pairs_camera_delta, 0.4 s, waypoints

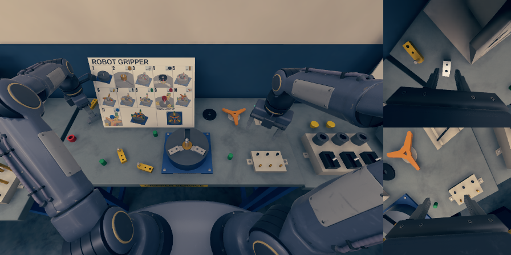R 253 14 616, 0 58 81, 86 41 -29, 84. L -465 -72 773, 0 58 82, 66 61 -43, 38. Base. Head 0 54. Camera 646, 0 -58 -81

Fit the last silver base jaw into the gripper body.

R: position x=+19 y=+4 z=+13 rotation rx=+0.1 ry=+0.3 rz=-0.1 | L: position x=-2 y=+19 z=+26 rotation rx=-0.1 ry=+0.0 rz=+0.0 | base forward=+0 left=+0 turn_left=+0.0
